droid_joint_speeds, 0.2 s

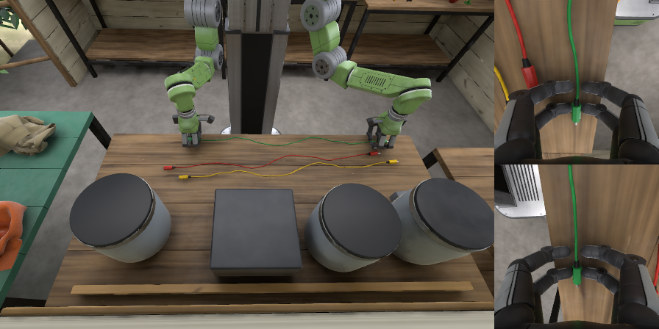R joints 12 2 -17 126 122 145 112, 368 -257 -1, 0 0 -100, 100 -2 0, 12, tips 18 -14 130, 18 14 130, -18 14 131, -18 -14 131. L joints 41 1 20 85 130 134 88, 381 462 -2, 0 0 -100, -100 1 0, 10, tips 18 13 131, 18 -13 131, -18 -14 131, -18 14 131. Torso joints 728. Base. Camera 943 -81 709, -55 3 -84, 2 100 2

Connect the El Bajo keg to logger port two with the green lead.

[0.00, 0.00, 0.00, 0.00, 0.00, 0.00, 0.00, 0.97, 0.000, 0.015, 0.005, 0.000, -0.012, 0.005, 0.000, 0.019, 0.006, 0.000, -0.019, 0.006, 0.00, 0.00, 0.00, 0.00, 0.00, 0.00, 0.00, 0.98, 0.000, -0.010, 0.000, 0.000, 0.015, 0.000, 0.000, -0.014, 0.001, 0.000, 0.019, -0.004, 0.000, 0.000, 0.000, 0.00]
